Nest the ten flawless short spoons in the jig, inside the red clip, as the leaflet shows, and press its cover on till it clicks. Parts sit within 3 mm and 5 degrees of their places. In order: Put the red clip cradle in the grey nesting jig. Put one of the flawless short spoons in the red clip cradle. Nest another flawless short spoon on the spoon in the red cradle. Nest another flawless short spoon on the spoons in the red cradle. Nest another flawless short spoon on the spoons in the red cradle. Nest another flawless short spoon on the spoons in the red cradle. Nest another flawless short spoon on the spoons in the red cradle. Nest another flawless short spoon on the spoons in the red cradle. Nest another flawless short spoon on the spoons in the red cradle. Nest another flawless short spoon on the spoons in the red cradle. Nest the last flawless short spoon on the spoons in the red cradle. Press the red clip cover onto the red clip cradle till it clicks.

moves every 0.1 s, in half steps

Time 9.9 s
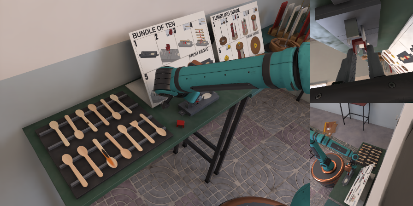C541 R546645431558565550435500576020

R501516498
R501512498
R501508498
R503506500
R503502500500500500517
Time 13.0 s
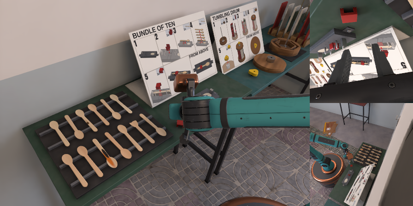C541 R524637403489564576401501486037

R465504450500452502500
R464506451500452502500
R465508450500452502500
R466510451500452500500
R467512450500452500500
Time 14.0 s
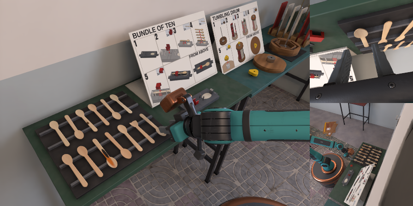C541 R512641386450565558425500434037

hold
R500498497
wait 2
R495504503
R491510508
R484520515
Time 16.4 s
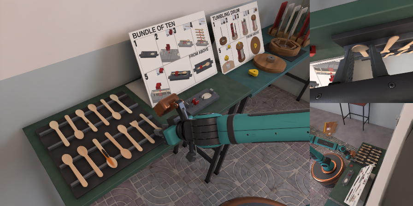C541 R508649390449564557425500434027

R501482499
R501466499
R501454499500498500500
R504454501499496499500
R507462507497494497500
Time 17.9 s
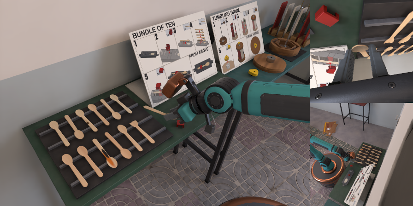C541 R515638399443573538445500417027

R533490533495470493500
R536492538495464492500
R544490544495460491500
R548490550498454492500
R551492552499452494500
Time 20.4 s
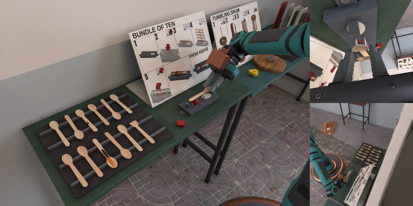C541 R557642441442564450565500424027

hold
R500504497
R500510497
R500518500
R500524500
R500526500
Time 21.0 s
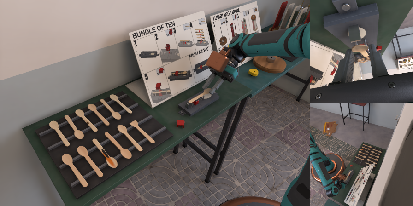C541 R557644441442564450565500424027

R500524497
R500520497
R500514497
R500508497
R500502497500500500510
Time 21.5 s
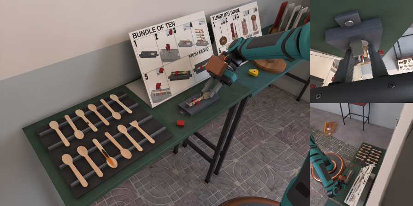C541 R557649441442564450565500424027

R500500497
hold
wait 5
R497498497
hold
hold
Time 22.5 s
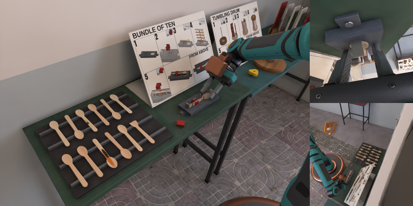C541 R557649441442564450565500424037

hold
R500490497
R500482497
R500466497
R498454496501502498500
R486454488503508497500
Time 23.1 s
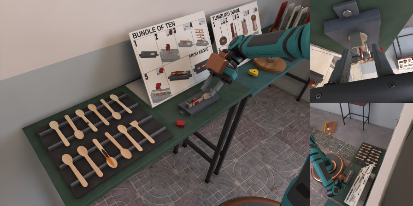C541 R557645440442564450565500424037

R471460478505516494500
R450470466508528491500
R434476455510536487500
R424482447509542487500
R421484446509546487500
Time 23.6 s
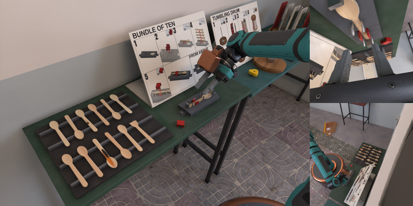C541 R548639435439570463552500415037

R419486445507548488500
R418486445505548489500
R417488443504548491500
R418490442502548492500
R417492443501548494500
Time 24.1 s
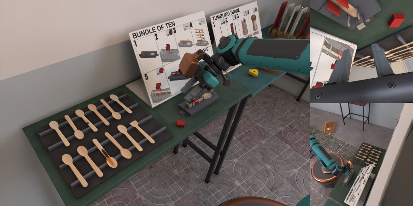C541 R529637422437577489517500401037

R417494441503548496500
R415496441502550500500
R416498441502550502500
R418498443502548504500
R419500443501546506500
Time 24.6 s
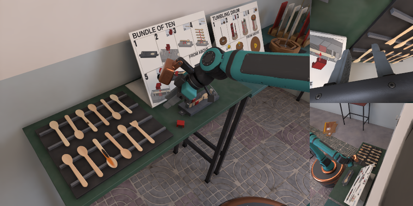C541 R511637411439578512481500402037

R425500447501544508500
R431502450503542510500
R439502455505536509500
R447502459506532509500
R453500465504526509500
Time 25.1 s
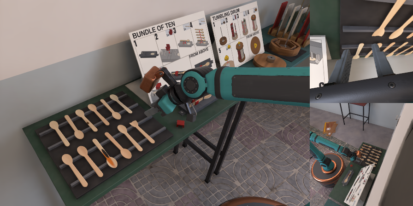C541 R498637402442576529456501410037

R459502469504524507500
R463502473504520507500
R465504474504520507500
R469502475503518508500
R468502476503518508500
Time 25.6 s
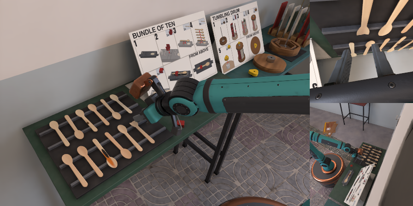C541 R490638396444572541441501419037

R469502476505518506500
R470504475505520506500
R468506474506520508500
R466506474507522508500
R464506473507522507500
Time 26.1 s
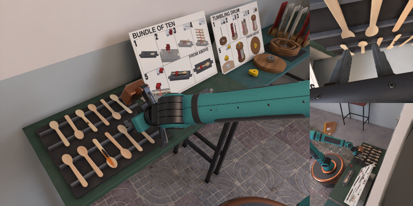C541 R482640390448567553429500429037

R466504475507520507500
R475502480506516505500
R485500487504510504500
hold
hold
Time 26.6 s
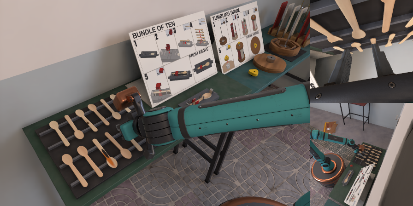C541 R477641387452563561422501437037

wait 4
R503498500
R504498501
hold
hold
hold
R496502505
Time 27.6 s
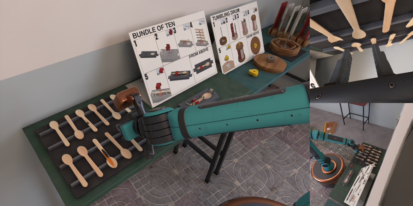C541 R477641387451563561422500437037

R491508511
R486518517
R485526521
R486530520
R489530517
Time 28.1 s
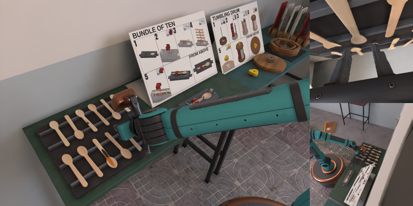C541 R474646391452563561422500437037

R494524511
R499516504
R503508500
hold
hold
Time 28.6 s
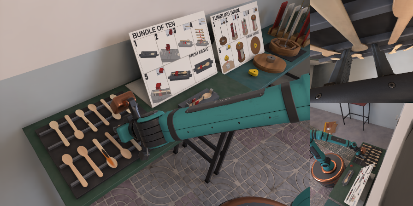C541 R473649392451563561422500437037

hold
R503498500499502502488
hold
hold
R500498500502500501500
hold
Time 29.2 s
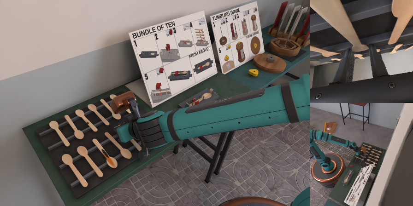C541 R474649392452563561422500438026

hold
R503498500
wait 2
R503492500
R503484500
R503466500
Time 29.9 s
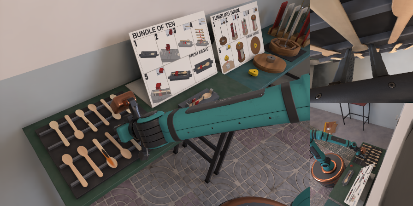C541 R473649392451562561422500438026

R506452502500502500500
R520448511500508500500
R538456520500518500500
R561468535500530500500
R582476547500540500500
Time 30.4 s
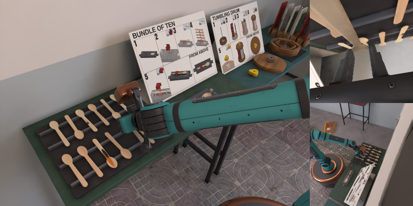C541 R479640395457563565417500445026

R593480555500548500500
R600482558500550500500
R602486559500552500500
R601488560501552498500
R602490560501552498500
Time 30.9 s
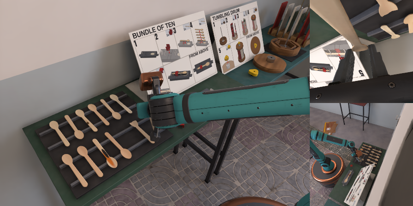C541 R496637406478563575404499473026

R601492559502552499500
R604492558502552498500
R603494558502552498500
R601498558500552500500
R601500558500552500500
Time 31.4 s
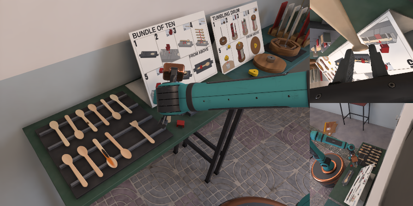C541 R519636420510563577401500513026

R600502557500552500500
R602504558502552498500
R602508558501552498500
R602510558501552497500
R601512557502552499500
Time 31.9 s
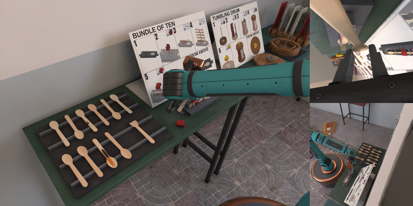C541 R540638432537563568412500548026

R599514555502550499500
R590514551502546499500
R581512544500542497500
R560510533500530497500
R537506520501520499500
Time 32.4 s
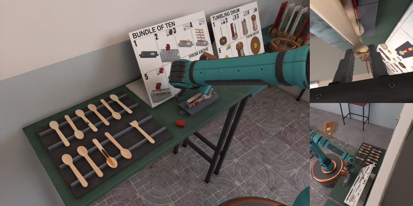C541 R558641442557563553432500573026

R519502509
R507500504500504500500
R503498500
hold
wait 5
R501502498
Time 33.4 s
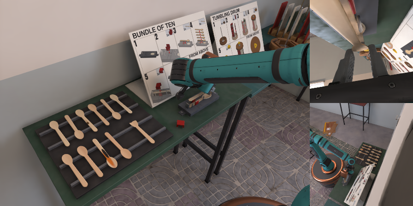C541 R560642444559563551435500576026

R500508497
R500516497
R501522498
R501524498
R501522498
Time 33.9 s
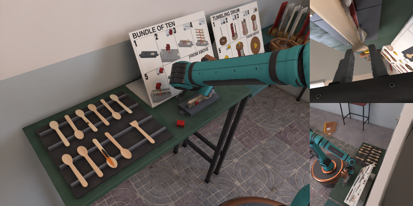C541 R560645443559563551435500576026

R501516498
R501512498
hold
R500504500500500500510
R500500500
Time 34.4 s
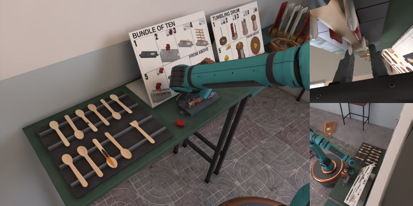C541 R560648443559563551435500576029

hold
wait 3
R501492498
R501484498
R501470498
R498460496500498500500
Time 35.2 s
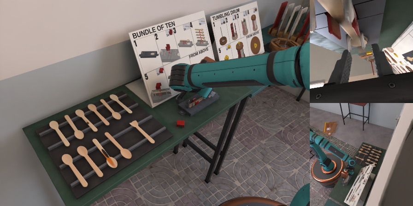C541 R560646443559563551435500576037

R487458484500492500500
R473462466500482500500
R454470446500470500500
R438478431500462500500
R429482421500456500500
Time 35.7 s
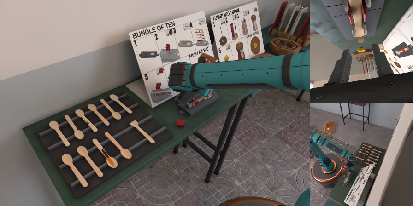C541 R553639436551563559425500566037

R422484417501452502500
R423486415500452503500
R422488415499452503500
R423490415498452501500
R421492413498450501500
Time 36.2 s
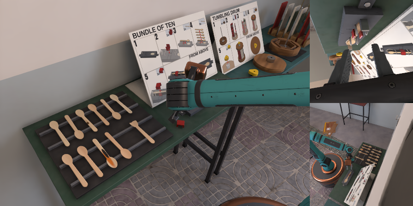C541 R537636419529562573407500537037

R419494414498450501500
R421496414499450503500
R420498414499452502500
R421498413498452502500
R420500413498452500500
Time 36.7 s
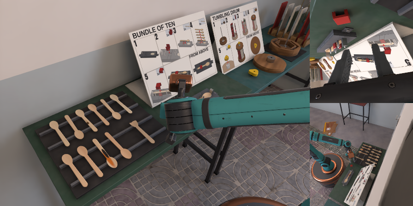C541 R520636401502563578400500502037

R420502412498450500500
R420504412498450502500
R420506412500450502500
R419508411500450502500
R420510410499450502500
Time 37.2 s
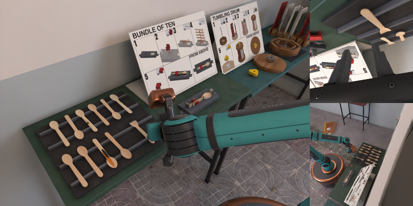C541 R503637382475563574405501467037

R421512411497450501500
R422514412497452501500
R427514420497456501500
R436512429499460502500
R455508449499470502500
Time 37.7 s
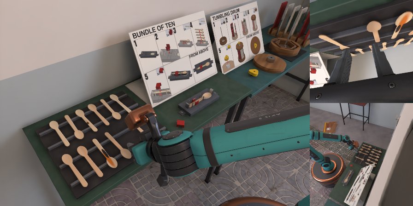C541 R487640365453563561421500439037

R472506468499480502500
R487502484
hold
hold
R501498499500500500500
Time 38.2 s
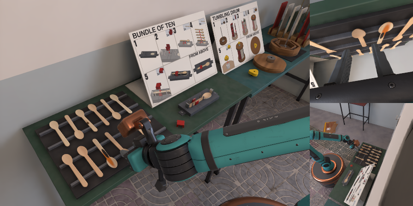C541 R483641361447563557426500432037

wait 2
R496504504
R492510509
R485520516
R481526521
R484530520
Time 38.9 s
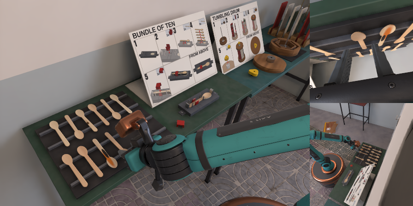C541 R481644363447563557426500432037

R488530516
R495524509
R497518503500500500500
R500510500
hold
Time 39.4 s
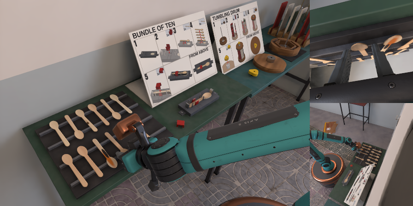C541 R479649366448564557426500432037

hold
hold
R503498500500500500488
hold
hold
R501498499
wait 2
R501492499
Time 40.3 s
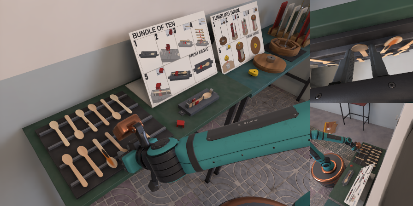C541 R479649366448564557426500432026

R501484499
R503466500
R504452501
R512452511499494499500
R522460520496488496500
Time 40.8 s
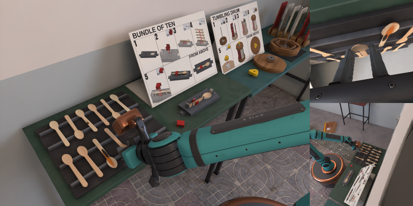C541 R479643366448564556427500432026

R535472533493480493500
R543480539491476492500
R546484542493476493500
R542488541493476493500
R539490538496478493500
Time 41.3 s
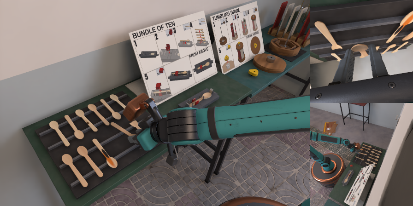C541 R487639373444569545437500422026

R535492536497480492500
R536492533498480494500
R534492532497480495500
R535492532497480495500
R537492534497480495500
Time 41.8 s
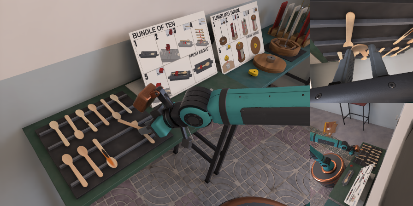C541 R495638381441574533451500413026

R542492538499476494500
R547492543499474494500
R553492550499470494500
R559492555498466494500
R567494564498460494500
